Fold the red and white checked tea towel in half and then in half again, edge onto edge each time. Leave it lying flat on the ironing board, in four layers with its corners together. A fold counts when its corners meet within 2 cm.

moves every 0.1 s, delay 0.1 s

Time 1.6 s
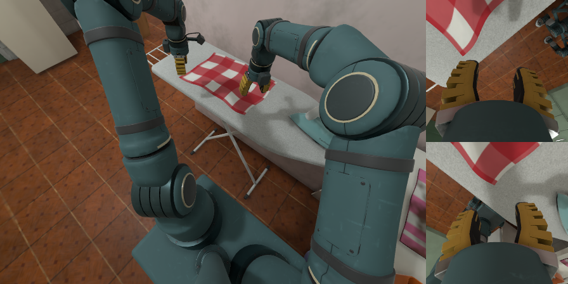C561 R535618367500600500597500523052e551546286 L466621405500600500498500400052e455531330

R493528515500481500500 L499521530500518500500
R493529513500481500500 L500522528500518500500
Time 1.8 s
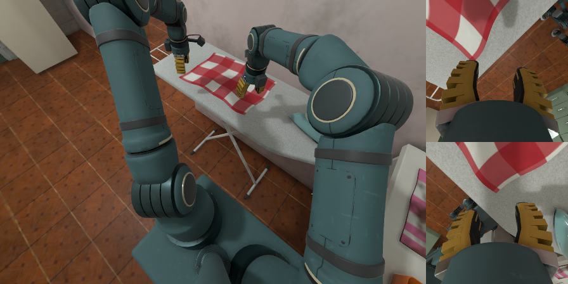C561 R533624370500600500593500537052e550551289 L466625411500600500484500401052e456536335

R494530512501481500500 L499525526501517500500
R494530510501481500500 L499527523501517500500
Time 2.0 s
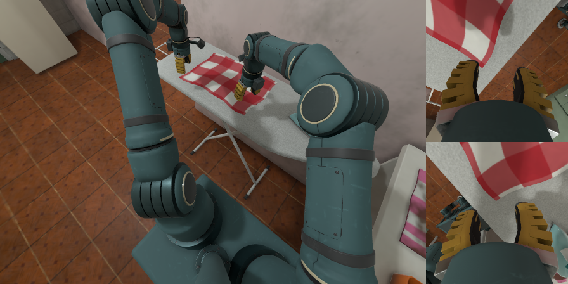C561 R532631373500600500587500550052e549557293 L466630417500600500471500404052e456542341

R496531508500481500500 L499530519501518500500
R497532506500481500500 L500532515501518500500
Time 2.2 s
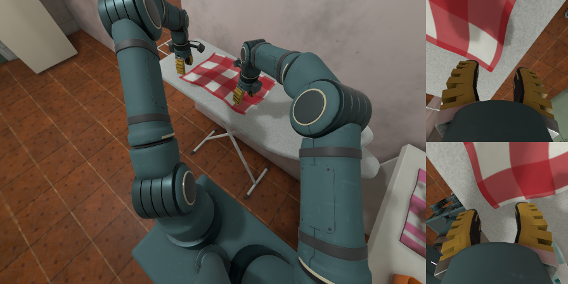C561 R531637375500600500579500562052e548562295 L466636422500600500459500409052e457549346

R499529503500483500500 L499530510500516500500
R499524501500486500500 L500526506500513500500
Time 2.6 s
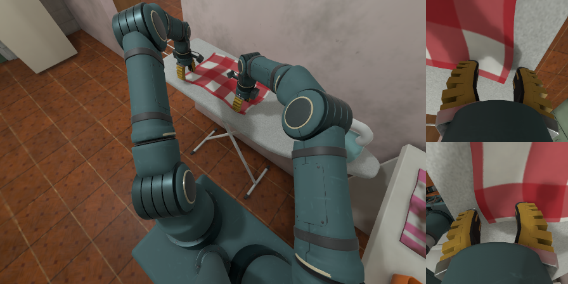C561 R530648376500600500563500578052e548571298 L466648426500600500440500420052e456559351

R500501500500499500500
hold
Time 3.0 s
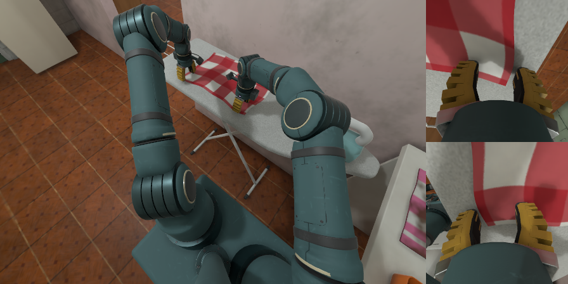C561 R530649376500600500561500579052e548572299 L466649426500600501439501421052e456560352

R498502498 L499503499
R496507497 L497508497499499500500
R497509497 L496510497
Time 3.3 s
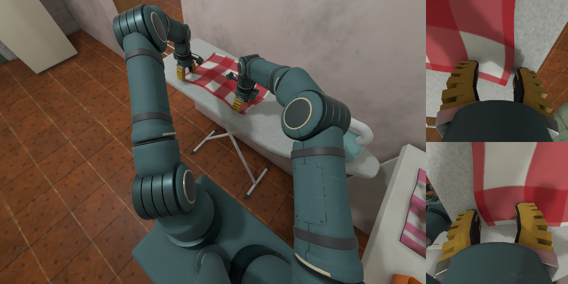C561 R530650376500600500561500579052e548572299 L466649426500600501439501421052e456560352

R498507499 L498507498
R500504499 L500504499
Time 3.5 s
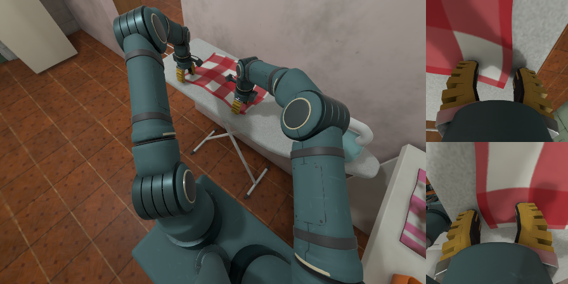C561 R529652375500600500561500579052e548572299 L465652425500600500439500420052e456561352

R500503500 L500504499
R500504500
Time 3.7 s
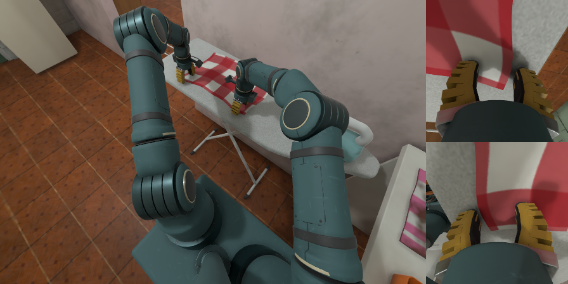C561 R529652375500600500561500579052e548572299 L465652425500600500439500420052e455561352

R500505500500500500489 L500504500500500500489
hold
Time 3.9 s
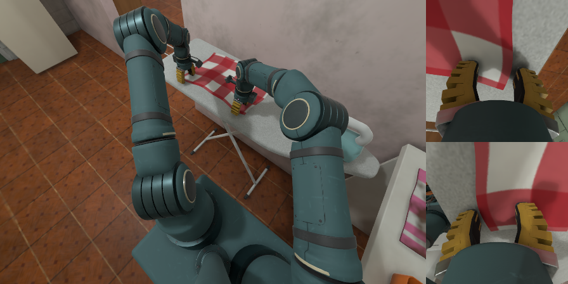C561 R529653376500600501561499579052e548572299 L465652425501600501439501420052e455561353

R501504501499500500479 L500503500499500500480
R501504501499500500500 L501503501
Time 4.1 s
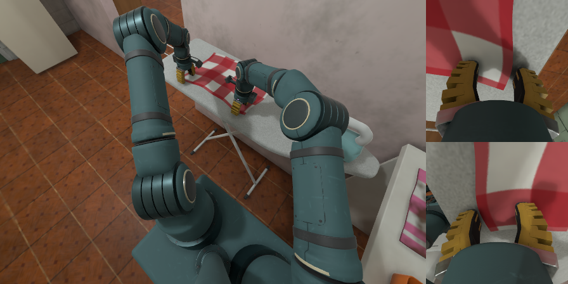C561 R529653376501600502561498579048e548572299 L465652425501600501440501420052e455561353

R500505500499500500490 L501504501499500500478
R501505501499500501490 L501504502
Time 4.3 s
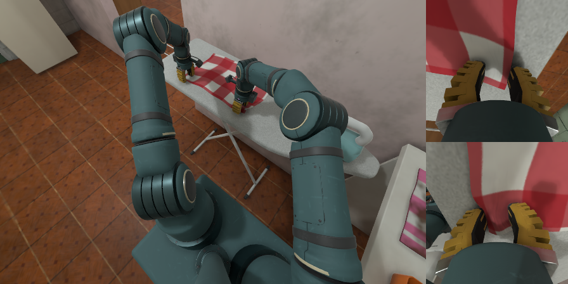C561 R529652376501600502561498579034e547573299 L465652426501600501439502420035e455561352

R501504502499500501490 L501504502499500501490
R502504503499500500490 L502504503499500501490
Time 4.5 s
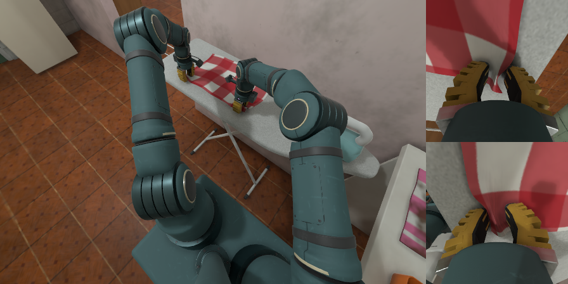C561 R530652377501600502561498579026e547573300 L465652426501600501439502420026e456562353

R502504503499500500491 L503505504500500500491
R503504503500500500491 L503504504500500500491
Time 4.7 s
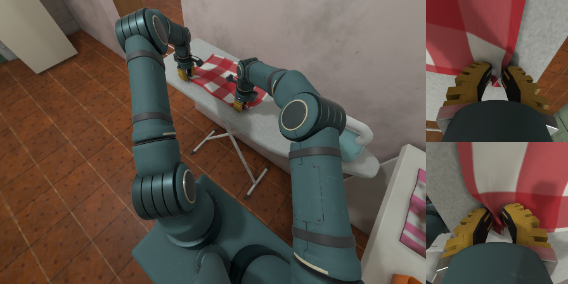C561 R530653377501600501561498579017e547574300 L466652427501600501439501420017e456562353

R503504503500500501494 L503504503500500500494
R502504503500500500495 L502503502
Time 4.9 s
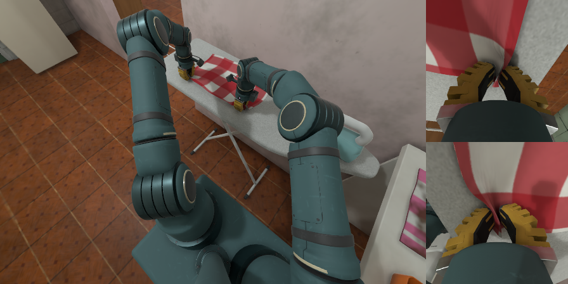C561 R531653378501600502561498579010e547575300 L466653428501600502439502420008e456563353

hold
L501504502499500500500
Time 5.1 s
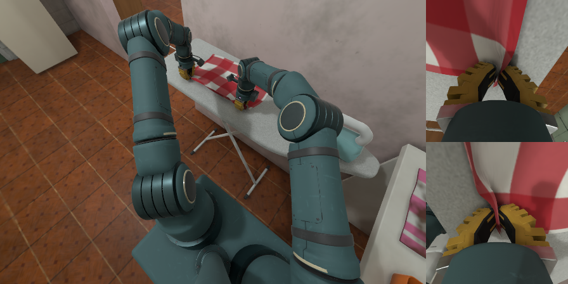C561 R531653379501600502561498579004e547575300 L467652428501600502440502420005e457564354

hold
L501504501500500500490
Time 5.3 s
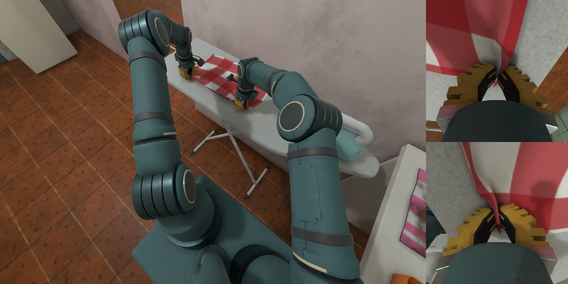C561 R531653379501600502561498579004e547575300 L467652428501600501440502420005e457564354

R501503501
hold
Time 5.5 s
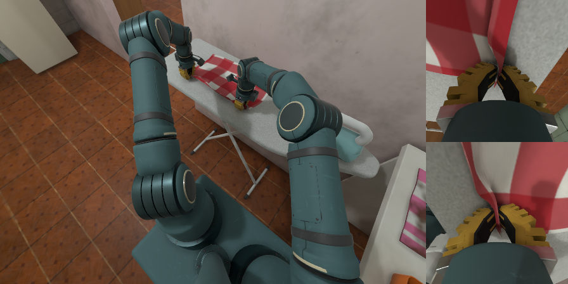C561 R531653379501600502561498579004e547575300 L467652428501600501440502420002e457564354

R501502501 L500503500
R499497499 L499498499
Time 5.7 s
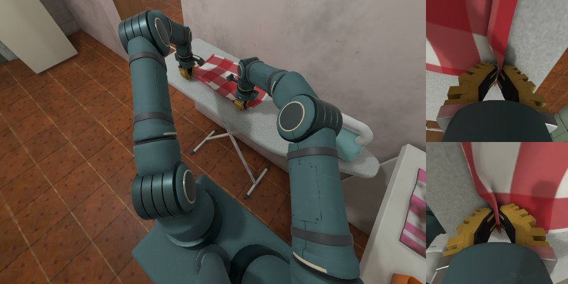C561 R531653379501600502561498579004e547576300 L467652428501600502440502420002e457564354

R496490495499500501500 L496493496499501501500
R489484487499501501500 L490487488
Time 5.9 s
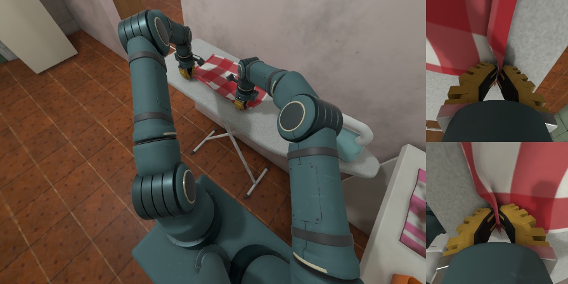C561 R531652378501600502561498579003e547575300 L467652428501600501440502420001e457563353

R482482479 L484483481500502500500
R477486473500502500500 L480486476500502500500
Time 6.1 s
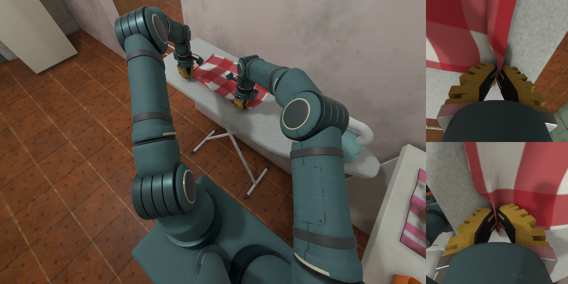C561 R529649376501600501561499579003e547571298 L465650426501600501439501421001e455560351

R476491471499502500500 L478491475499502501500
R476495471499502501500 L479496475
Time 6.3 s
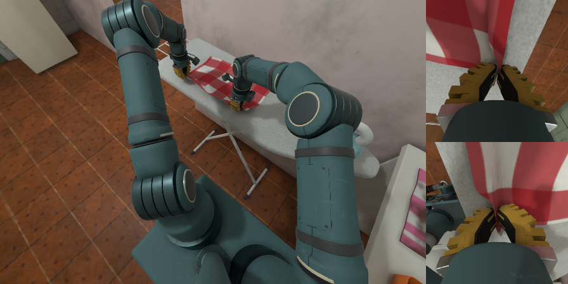C561 R524646370501600501562499578003e547563296 L461646421501600501438501422001e452554348

R475496471 L477497474499502500500
R475497471499501501500 L477497474500502500500
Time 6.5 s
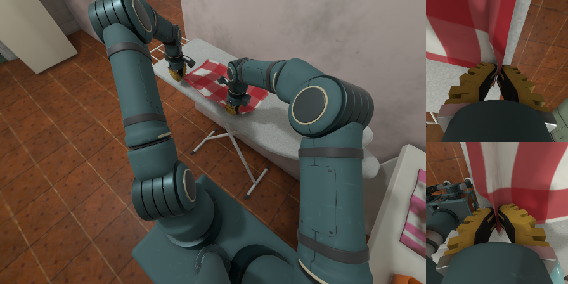C561 R519645364500600500563499577003e546558293 L456645415500600500437500422001e450550345

R475498471499501500500 L478497475
R480499476499501500500 L482498479499501500500
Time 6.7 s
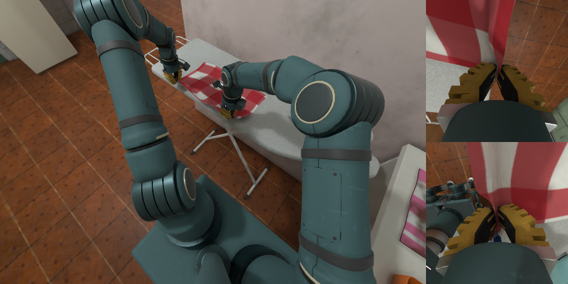C561 R514644358500600500564500577003e544553291 L451645410500600500436500423001e447546342

R485499482 L486499484
R492499491 L493500491
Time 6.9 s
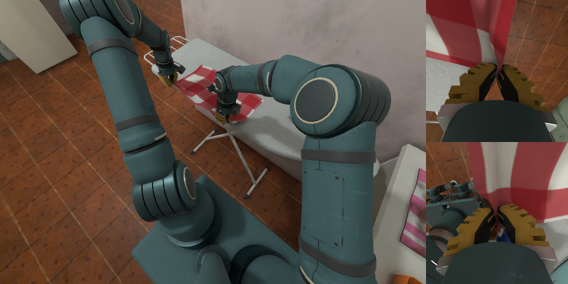C561 R509644353500600500565500576003e542550289 L447644405500600500435500424001e445544339

R497500497 L498500497
R500500500
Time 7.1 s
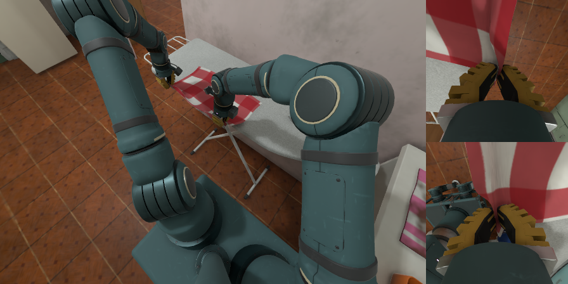C561 R507644350500600500565500576003e541549289 L446644403500600500435500424001e444542337

hold
hold
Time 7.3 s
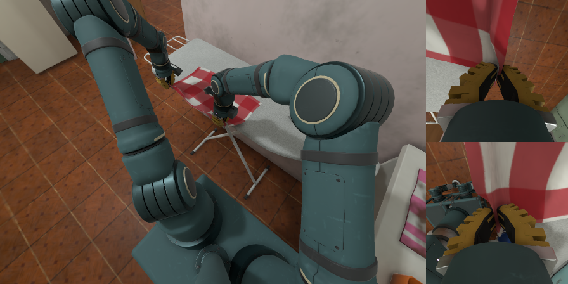C561 R507644350500600499565501576003e541549288 L445644403500600499435500424001e444542337

hold
R502499502 L502499501
R507496508 L507496507
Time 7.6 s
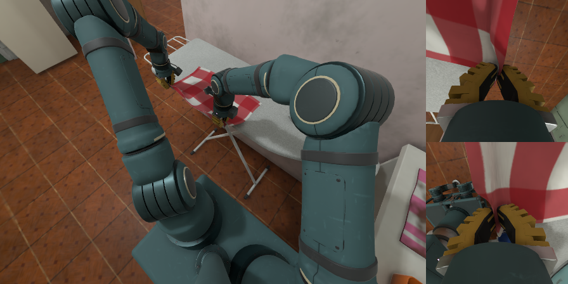C561 R507644350500600499565501576003e541548289 L445644403500600499435500424001e444542337

R513493515 L513492515
R520494521 L520493522
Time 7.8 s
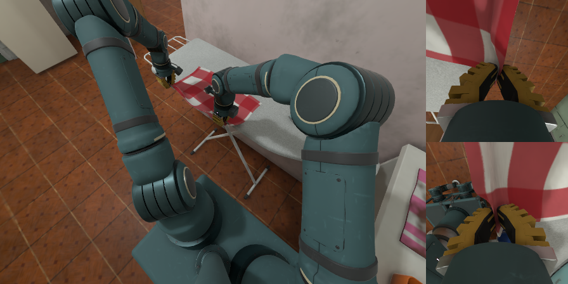C561 R508643352500600500565501576003e542549289 L447643404500600500435500424001e445543338

R524497526 L524497526
R525501528 L525501527
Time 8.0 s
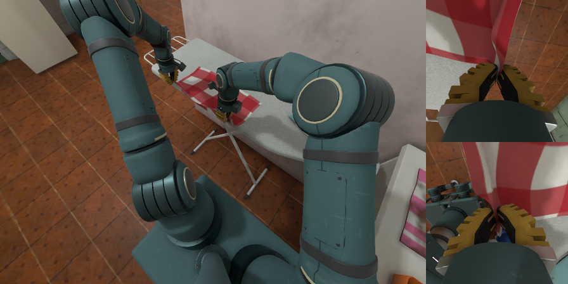C561 R512642356500600499565501576003e544551290 L450642409500600499435500424001e446544340

R525504528501501500500 L524504527501500501500
R525506528 L524506528
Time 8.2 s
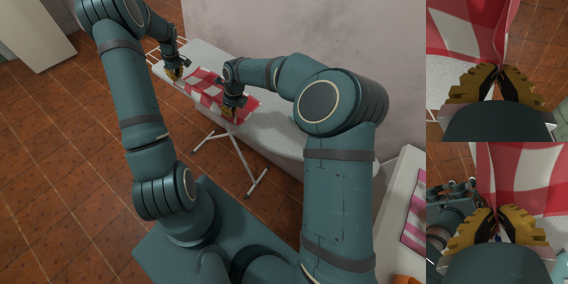C561 R517642362499600499565501576003e546555292 L456642414500600499435499424001e449548343

R525507527 L525507527
R525508527 L525507527
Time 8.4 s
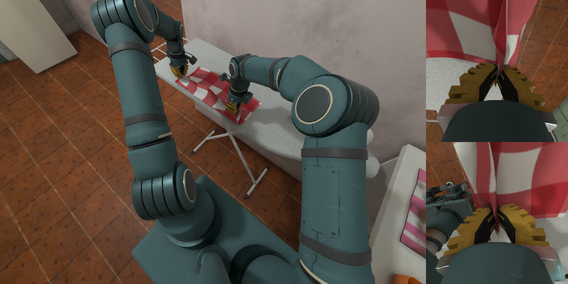C561 R522643367499600500565500576003e547559294 L461643420499600500435499424001e452552347

R524507526 L523507526
R520506522 L520506522
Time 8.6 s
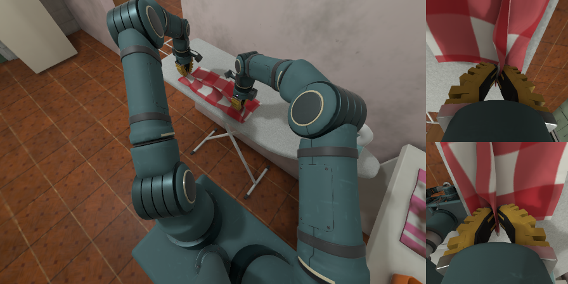C561 R528644373499600500565501576003e548566297 L466644426499600500435499424001e456558351

R514505517 L515505516
R507502509 L508502508
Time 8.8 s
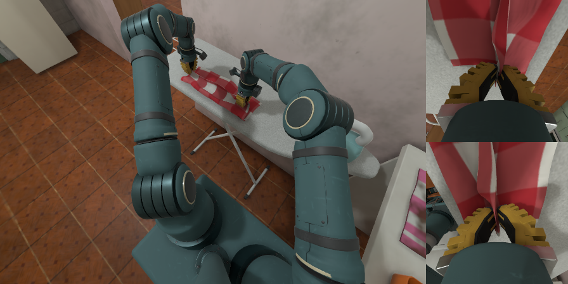C561 R533646378499600500565501576003e548572299 L471646431499600500435499424001e460563354

hold
hold
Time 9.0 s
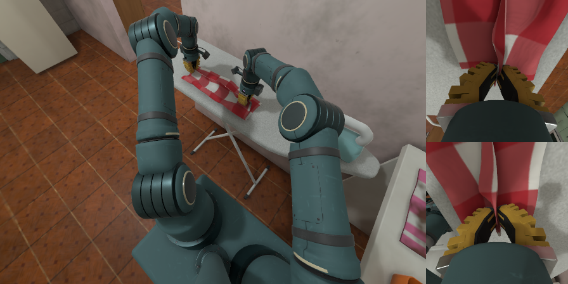C561 R534646380499600500565501576003e548575300 L473646433499600500435499424001e461566355

hold
hold
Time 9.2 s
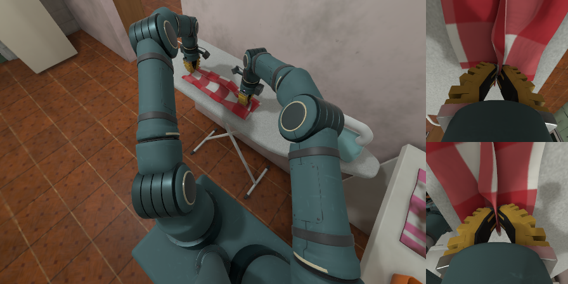C561 R534646380500600500565500576003e548575300 L473646433499600500435499424001e461566355

R504505505 L502504504500500499500
R507508508500499499540 L504508507500500499540
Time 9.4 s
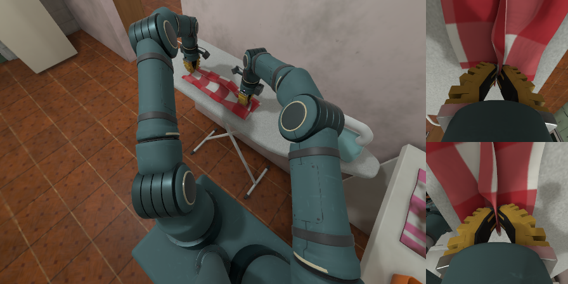C561 R535646381500600500565500576003e548575300 L473646433499600500435500424001e461566355

R506507507500499499540 L504508506500500499540
R502502503500500500540 L502503502500500500540
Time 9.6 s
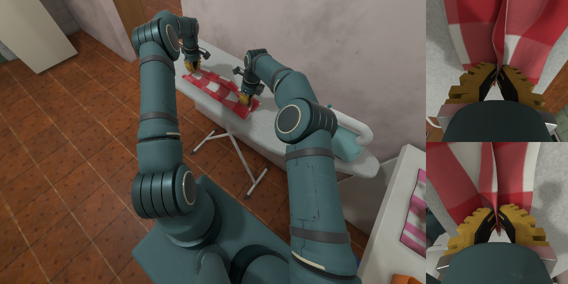C561 R536648382500600500565500576003e547579301 L474648434500600500435500424001e462569356

R500499500500500500540 L500498499500500500540
R500500500500500500530 L500499499500500500540
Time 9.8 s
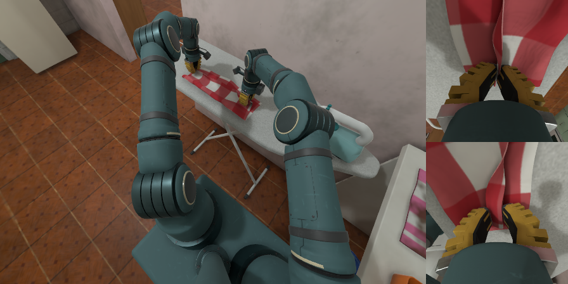C561 R536648383500600500565500576032e547580301 L474648435500600500435500424003e462570357

L500501501500500500540
hold
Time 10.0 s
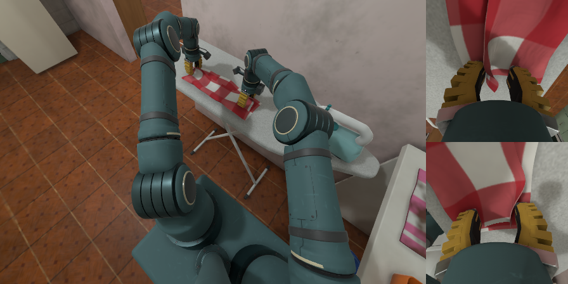C561 R536648383500600500565500576051e547581301 L474648435500600500435500424047e462569356

R500500499
R501500500 L501500501
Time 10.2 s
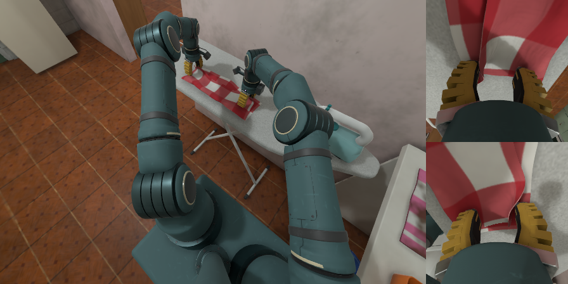C561 R536648383500600500565500576051e547581301 L474649435500600500435500424051e462570357

R506502507503500500500 L506503507501500500500
R512504515507500500500 L512505514502500500500
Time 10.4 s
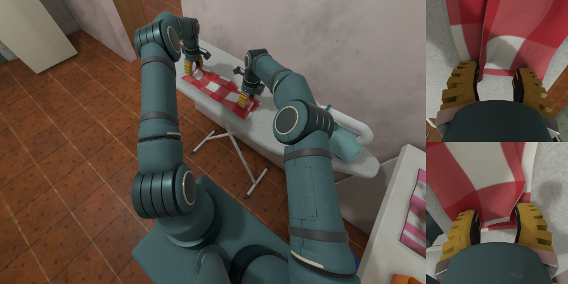C561 R537648383500600500565499576051e547581301 L474649435500600500435500424051e463570357

R515503518509500500500 L515505517502500500500
R515500518509500500500 L515503518502500500500
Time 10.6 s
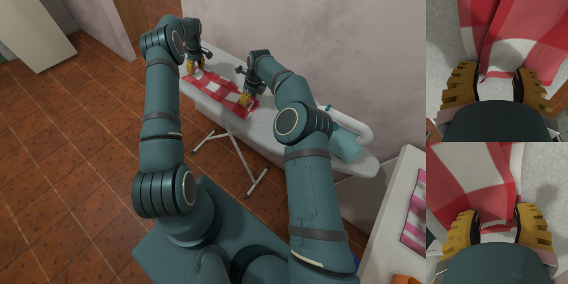C561 R540649387500600506565495576051e548582301 L477650438500600502435501424051e465573358

R514499518509500499500 L514501518503500499500
R514497517508500499500 L514499517
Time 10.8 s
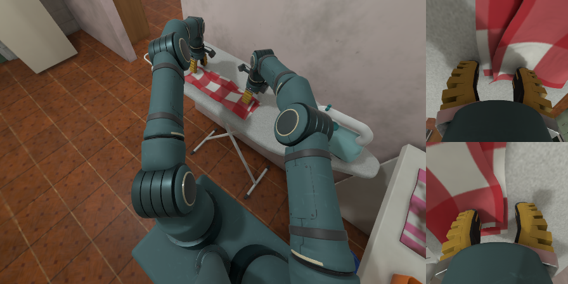C561 R543649390500599513565490576051e549584301 L480650442500600503435503424051e468579359

R511493513505500500500 L511494512
R506487507 L506489506
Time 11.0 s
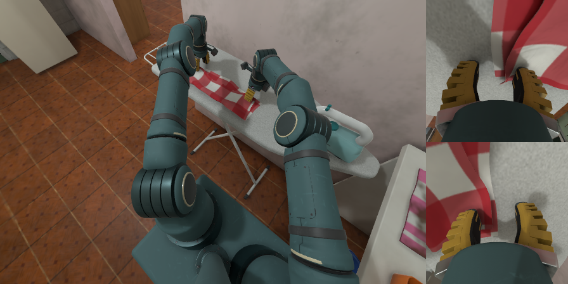C561 R546648394501598518565486575051e549586302 L483650445501600504435504424051e471585361

R498480498 L498480498501500500500
R492476492 L493476492
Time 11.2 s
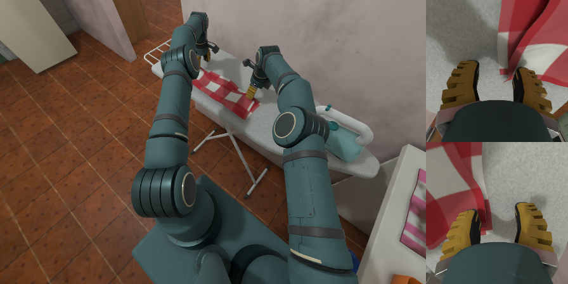C561 R547646395501598518565486575051e549587302 L484647446501600505435504424051e474588361

R494482492 L493481492
R498494496
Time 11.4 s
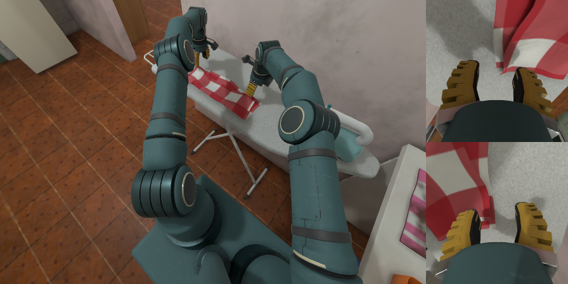C561 R545640393501598519565485575051e550581301 L482641445501600505435505424051e471580360

hold
hold
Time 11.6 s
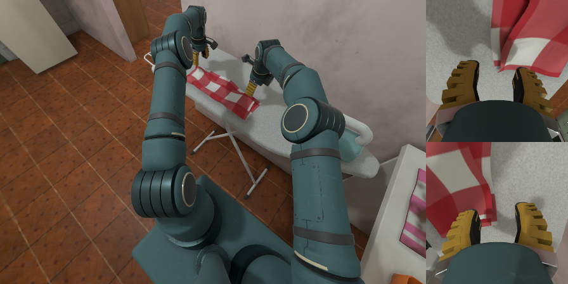C561 R545640392501598519565485575051e550578300 L482641444501600505435505424051e470577359

R496491494 L507496493500495500500
R492482487 L515494486500489500495
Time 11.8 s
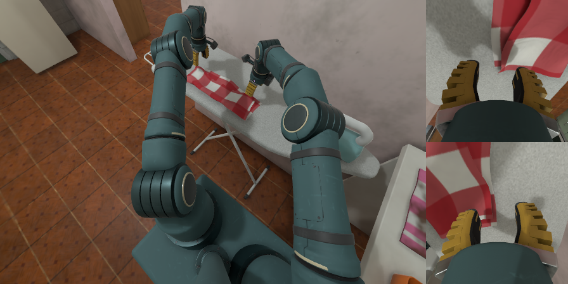C561 R545640392501598518565485575051e550578300 L482641444501600505436505424051e470577359

R491476480 L521493480499484500500
R491477474499500500500 L523494477499482500488
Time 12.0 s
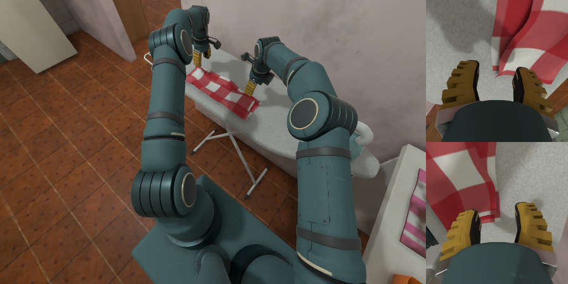C561 R543635389501598519565485575051e551572298 L486640440500600505443504418051e470572358

R492479471498500500500 L524495477499481500500
R494481469497500500500 L524495477499481499480
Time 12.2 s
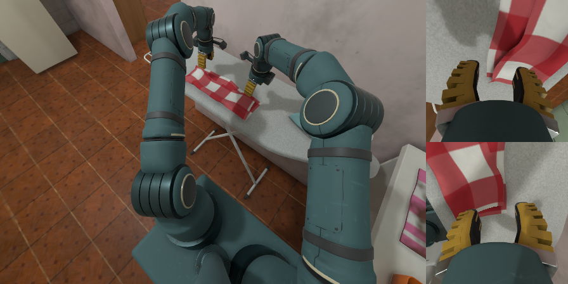C561 R541630383501598518565486575051e553563295 L491639436500600505455504411048e471566356

R496483467497500500500 L525496476499481499500
R498484466497500500500 L525497475499481500491
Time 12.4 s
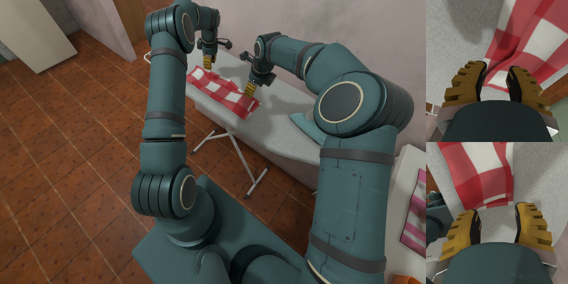C561 R540627377501599516565487575051e554555291 L496638431500600504468504405033e473561353

R500486465497500500500 L525498476499481500500
R502488466497500501500 L525498477500481500491
